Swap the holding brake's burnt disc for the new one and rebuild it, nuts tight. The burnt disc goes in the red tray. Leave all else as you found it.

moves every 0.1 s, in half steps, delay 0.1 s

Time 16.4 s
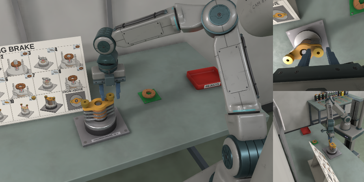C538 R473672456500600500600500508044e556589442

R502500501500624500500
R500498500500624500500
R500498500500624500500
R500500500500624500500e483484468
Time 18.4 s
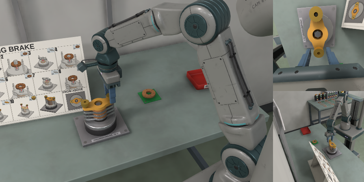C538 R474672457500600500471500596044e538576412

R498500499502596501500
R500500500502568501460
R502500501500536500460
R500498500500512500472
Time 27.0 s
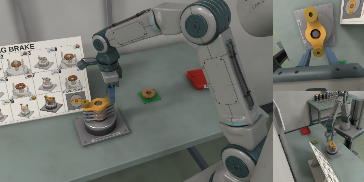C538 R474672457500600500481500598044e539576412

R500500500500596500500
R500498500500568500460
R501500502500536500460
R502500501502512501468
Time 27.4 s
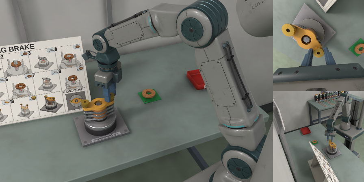C538 R474672457500600500543500590028e536576409

hold
R502500501500500500500
hold
hold
R500500500501450498500
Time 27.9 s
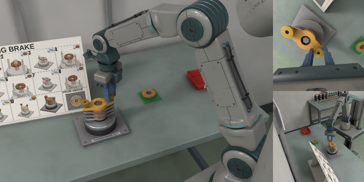C538 R474672457500600500545500589028e536576408

R500498500501402498500
R501498498500380500500
R501498498500380500500e516500522
R501498498500378500500
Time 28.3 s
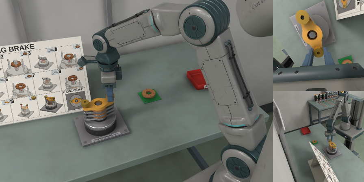C538 R474672457500600500480500598028e538576410

R501500498500378500500
R501498498500378500500
R501498498500378500500
R501498498500378500500
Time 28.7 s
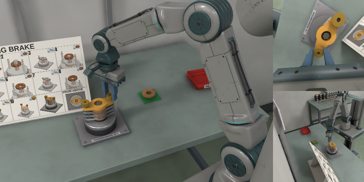C538 R473672458500600500412500547028e541576415

R501496498500378500500
R501496498500378500500e518506524
R501496498500378500500
R501494498500378500500
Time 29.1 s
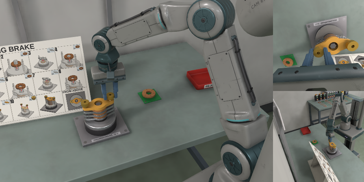C538 R473672458500600500408500461028e544577419

R502494499500378500500
R502494499500378500500
R502494499500378500500e520510531
R502494499500378500500
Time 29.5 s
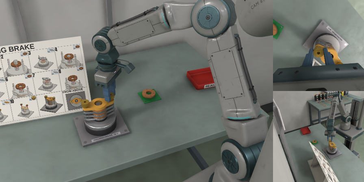C538 R472672458500600500461500408028e547579424

R502494499500378500500
R502494499500378500500
R502492499500378500500
R501492498500378500500e520520537
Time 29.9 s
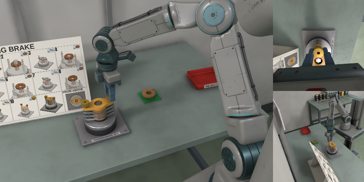C538 R472672457500600500546500411028e551581430

R501492498500378500500e521524540
R502492499500380500500e520526539
R502492499500380500500e520526537
R501492498500378500500e518530539
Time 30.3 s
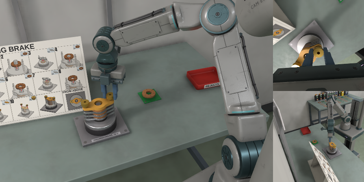C538 R473672456500600500599500490028e555586439

R500492500500378500500e515532540
R500492500500378500500e515534540
R501492498500378500500e515536540
R500492500500378500500
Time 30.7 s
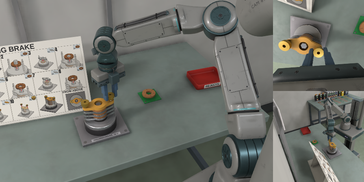C538 R473672457500600501571499571028e558593447

R500492500500386500500
R500490500500428500500
R500492500500472500500
hold
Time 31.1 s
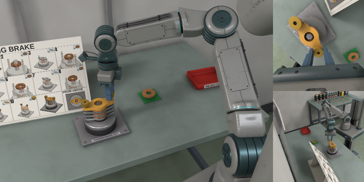C538 R474670457500600501514499599028e560600453

R501502498498500499500
hold
hold
R507480504500524500500
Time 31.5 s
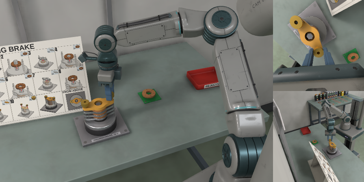C538 R474670457500600500513500599028e560600454

R518466510500550500500
R540472518500578500500
R558494528500598500500e543460467
R566518532500608500500
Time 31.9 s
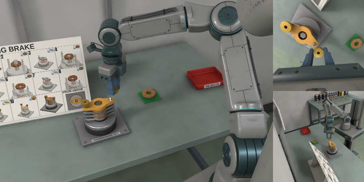C538 R479666460500600500552500585028e563595449

R562536531500608500500
R551550526500608500500
R542560521500608500500
R535568517500608500500
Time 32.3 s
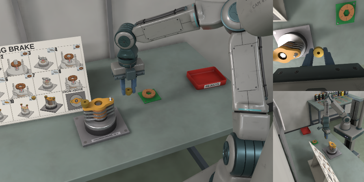C538 R491674465500600500597500523028e570588443

R528572512500608500500e482494490
R518574510501610498500e474500496
R513576506501608498500
R507572504500598500500
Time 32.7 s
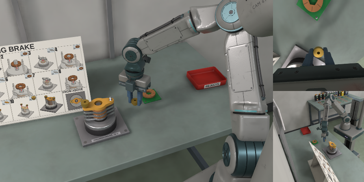C538 R495690468500600500585500447028e567586441

R504560501502584501500
R502544501502552501500
R500528500500520500500
R502514501
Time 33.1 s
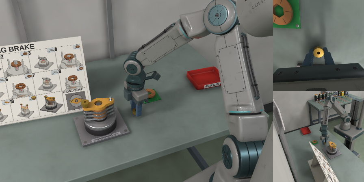C538 R495702469500600500549500413028e559587441

hold
hold
hold
R500500500500500500520
hold
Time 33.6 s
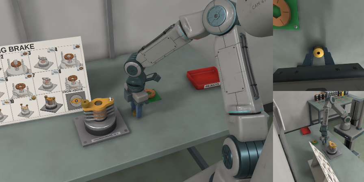C538 R496703469500600500549500413028e559588442

hold
hold
R499496502500506500500
R499478502500538500500
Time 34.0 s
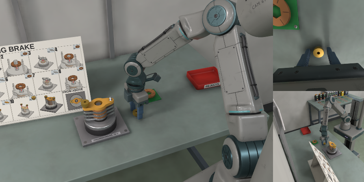C538 R496703469500600500549500413048e559588442

R498456499500576500500
R493430494502604501500
R489414488500616500500e490454434
R481408486500620500500e488460434
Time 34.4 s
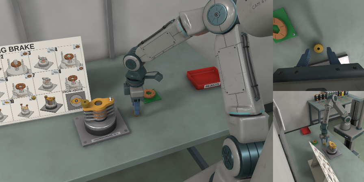C538 R495694469500600500503500400048e557583434

R473410486500622500500e482468440
R455416482500622500500
R442424478500622500500
R429436471498622499500
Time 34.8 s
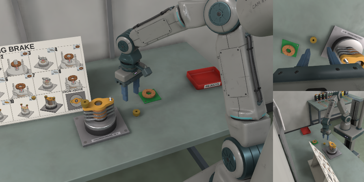C538 R489675466500600501425500434048e554575421

R420446466500622500500
R413460462500622500500
R411474461499622502500
R412488459499622502500
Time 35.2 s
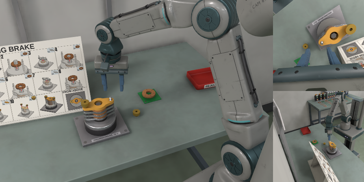C538 R474664459501600500401500516048e544575415

R418500459500622500500e443520489
R427524459500622500500e443524489
R437542467502620501500e445524488
R462544480502602501500
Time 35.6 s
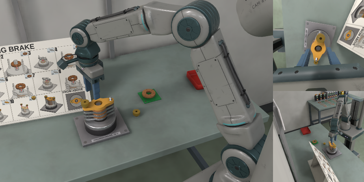C538 R457664450500600500449500586048e532580413

R487536496500582500500
R501526504499570502500
R501518504499564502500
R499510502502540501500
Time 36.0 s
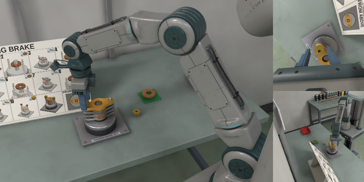C538 R453672448500600500512500599048e525583411

R500504500500516500500
R502500501500502500500
hold
R500500500500500500460
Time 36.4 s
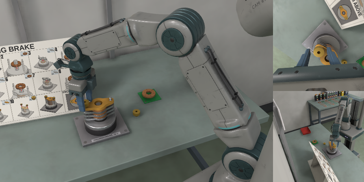C538 R452673448500600500530500595048e524583410

R500500500500500500460
R500500500500500500470
hold
R501500498500492500500
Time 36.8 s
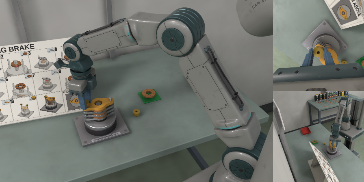C538 R452673448500600500530500595028e524583410

R500500500500450500500
R498500499500404500500
R498500499500378500500
R496498499500374500500
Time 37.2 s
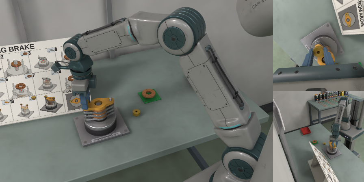C538 R453673449500600500497500600028e525583412

R497498497500374500500
R497498495500374500500
R497498495500374500500
R498498493498376499500
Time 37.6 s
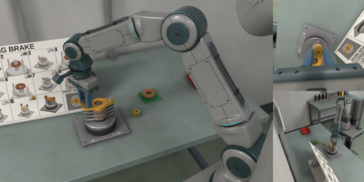C538 R452673450500600500427500568028e528584416

R498498493498376499500
R500498494498374499500e514510531
R502498494500374500500
R502498494501374498500
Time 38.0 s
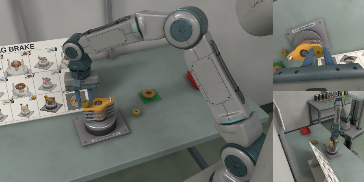C538 R451673450500600500403500474028e530585422

R504498495499374498500
R506498495499376498500e514516536
R506498495499376498500
R506500495499374498500
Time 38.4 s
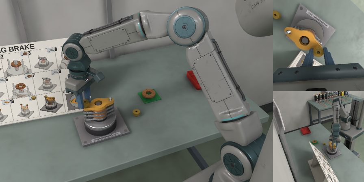C538 R450673449499600500460500408028e533588428

R505500497501374498500
R506500500501376498500e512522537
R506500502501376498500
R506500502501376498500
